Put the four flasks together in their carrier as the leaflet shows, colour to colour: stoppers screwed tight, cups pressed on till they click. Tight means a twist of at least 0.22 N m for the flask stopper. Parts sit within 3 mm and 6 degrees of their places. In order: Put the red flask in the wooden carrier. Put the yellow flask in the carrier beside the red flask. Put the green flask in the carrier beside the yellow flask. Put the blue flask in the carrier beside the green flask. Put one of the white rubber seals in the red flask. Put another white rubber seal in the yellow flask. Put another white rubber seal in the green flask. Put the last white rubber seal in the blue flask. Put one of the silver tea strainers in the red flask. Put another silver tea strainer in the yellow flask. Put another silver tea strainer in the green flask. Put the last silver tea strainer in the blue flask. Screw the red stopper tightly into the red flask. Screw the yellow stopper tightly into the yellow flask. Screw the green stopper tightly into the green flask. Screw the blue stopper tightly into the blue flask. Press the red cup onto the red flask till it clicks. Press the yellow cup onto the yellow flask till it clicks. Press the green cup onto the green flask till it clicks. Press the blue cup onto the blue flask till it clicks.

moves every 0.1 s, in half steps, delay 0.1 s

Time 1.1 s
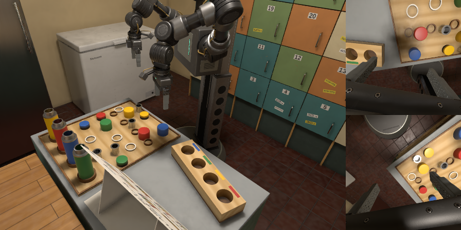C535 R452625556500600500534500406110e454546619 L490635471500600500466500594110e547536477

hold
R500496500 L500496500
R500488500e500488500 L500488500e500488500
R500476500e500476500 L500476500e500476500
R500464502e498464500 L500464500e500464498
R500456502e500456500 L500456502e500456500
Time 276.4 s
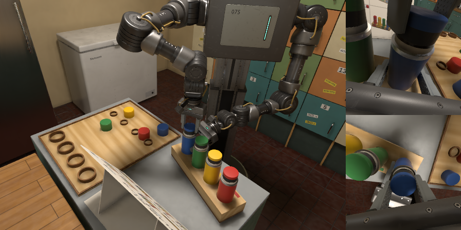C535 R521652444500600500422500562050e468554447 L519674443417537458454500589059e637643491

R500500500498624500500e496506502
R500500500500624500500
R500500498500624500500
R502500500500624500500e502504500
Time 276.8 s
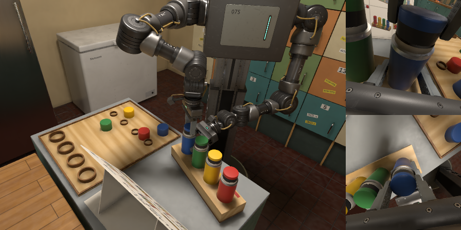C535 R521652444500600500493500600050e467556447 L519674443417537458454500589059e637643491

R500500500500622500500
R500500500500622500500
R500500500500624500500
R500500500500624500500
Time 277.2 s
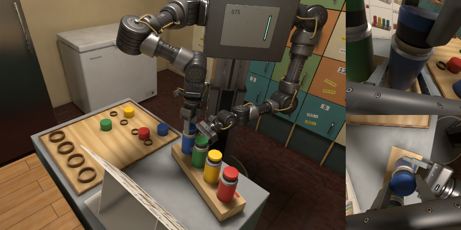C535 R521652444500600500568500573050e467558448 L519674443417537458455500589059e637643491

R500500500500600500500
R500500500500554500500e502500500
hold
hold
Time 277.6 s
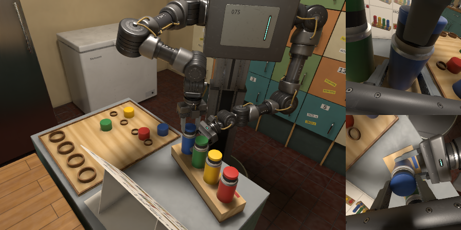C535 R521652444500600500597500526050e466558448 L519674443417538458454500589059e637643491

hold
R500500500500500500515
R500500500500500500511
hold
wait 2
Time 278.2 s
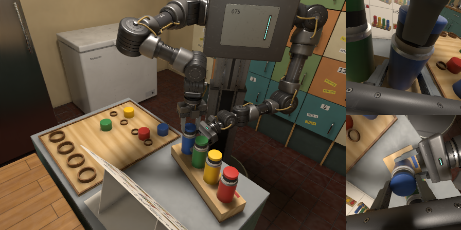C535 R521652444500600500597500526051e466558448 L519674443417537458454500589059e637643492

hold
R500500500500494500500
R500500500500456500500
R500500500500416500500
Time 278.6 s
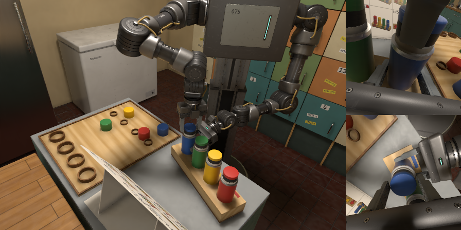C535 R521652444500600500596500529061e466558448 L519674443417537458454500589059e637643492

R500500500500390500500e508488496
R502500500500386500500
R502498500500384500500
R500500500500384500500
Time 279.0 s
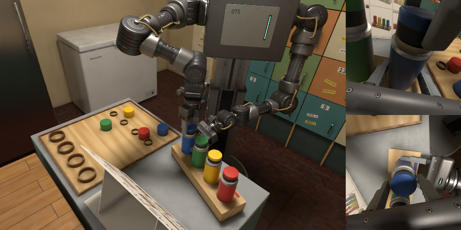C535 R522652444500600500553500585061e467556447 L519674443417537458454500589059e637643492

R498500500500384500500
R500500500500384500500
R500498500500384500500e506486496
R502500500498384500500
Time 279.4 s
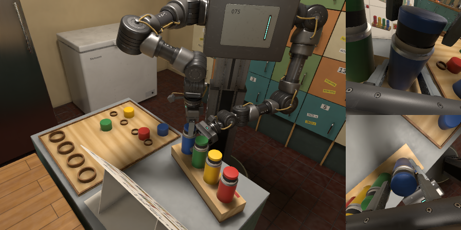C535 R521652444500600500478500598061e468556447 L519674443417537458454500589059e637643492

R500500500498384500500
R500500502500384500500
R500498500500384500500e504490498 Le500498500
R500500500500384500500
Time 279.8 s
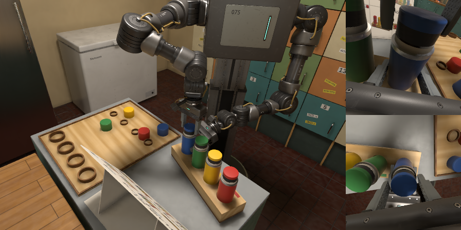C535 R521652444500600500416500554061e468554447 L519674443417537458454500589059e637644491

R500500500500384500500
R500500500500384500500
R500498500500382500500e504488496
R500498500500384500500
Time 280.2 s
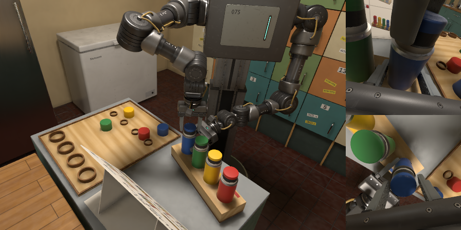C535 R521652444500600500402500479061e469553446 L519674443417537458454500589059e637644492

R502500500500384500500
R502500500500384500500
R500500500500384500500e506490496
R498500500500384500500
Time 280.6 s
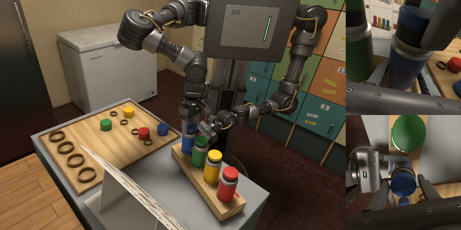C535 R522652444500600500445500416061e470551446 L519674443417537458454500589059e637644491

R500500500500384500500
R500500502500390500500
R500498500500426500500
hold
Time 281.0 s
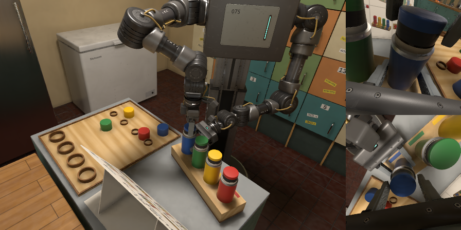C535 R521652444500600500517500401061e470550446 L519674443417537458454500589059e637643492

R500500500500494500500
R500500500500500500460
R500500500500500500460
R500500500500500500460
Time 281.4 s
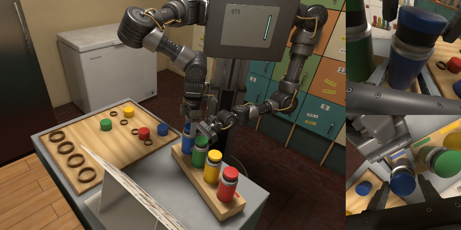C535 R521652444500600500524500403060e470550446 L519674443417537458454500589059e637643492

R500500500500500500460
R500500500500500500490
R500500500500500500490
R500500500500500500490
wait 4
R502500500500546500500e502498498 Le502500500
R502500500500592500500
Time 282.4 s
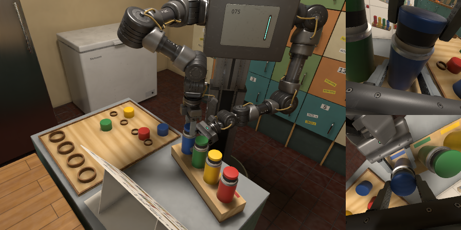C535 R521652444500600500522500403050e470550446 L519674443417537458454500589059e637643492

R500500500500622500500
R500500500500624500500e496508502 Le502500500
R500500500500624500500
R500500500500624500500
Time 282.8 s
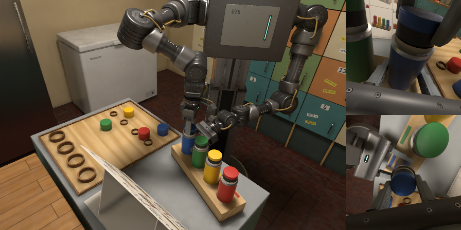C535 R521652444500600500447500415050e470551446 L519674443417537458454500589059e637643491

R502500500500624500500e496510502
R500500500500624500500
R500500500500624500500e500508502
R500500498500624500500
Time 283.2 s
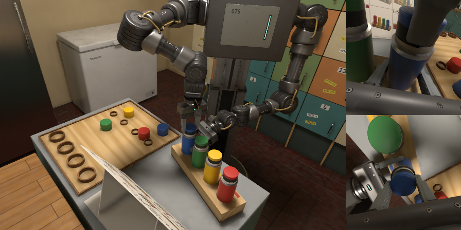C535 R521652444500600500402500482050e469553446 L519674443417537458455500589059e637643491

R500500498500624500500
R502500498498624500500e498504500
R500502500498624500500
R502502500498622500500
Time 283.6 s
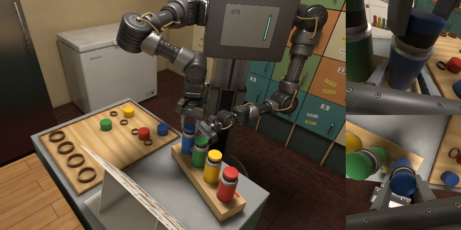C535 R521652444500600500420500560050e468554447 L519674443417538458454500589059e637643491

R500500498500622500500
R500500498500624500500e496506502
R500500498500624500500
R500502500498624500500
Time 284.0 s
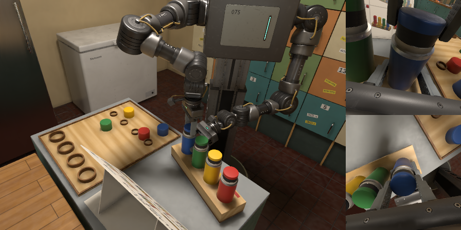C535 R521652444500600500490500600050e467556447 L519674443417538458454500589059e637643491

R500502500498624500500e498508502
R500502500500624500500
R500502498500624500500
R500500500500616500500
